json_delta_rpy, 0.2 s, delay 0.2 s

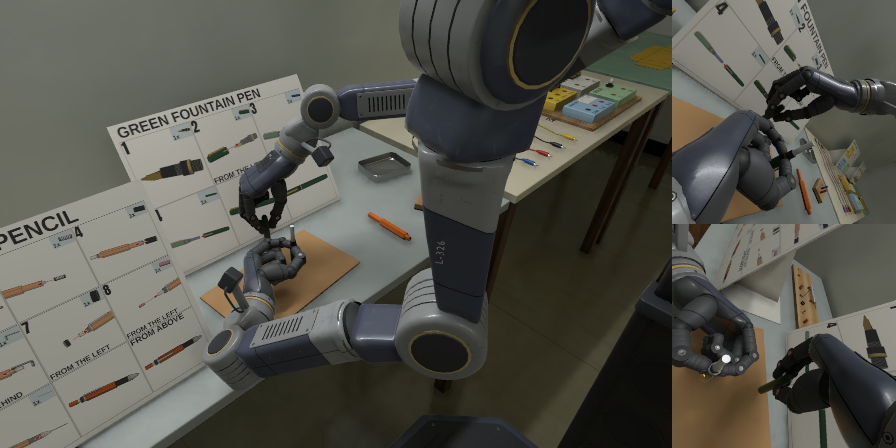R 494 162 101, 0 0 -100, 38 92 0, 3, tips 15 39 124, 24 58 125, 6 56 125, -10 43 56, -22 42 51. L 408 159 98, 4 -100 5, -99 -3 11, 0, tips 18 -35 106, 19 -55 108, 6 -45 63, -10 -43 57, -20 -38 54. Base. Camera -101 520 611, 60 -53 -60, -66 -75 0

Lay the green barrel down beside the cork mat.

{"right": {"position": {"x": -0.2, "y": 0.3, "z": -2.3}, "rotation": {"roll": 0.0, "pitch": -0.1, "yaw": -0.1}, "grip": 0.00}}
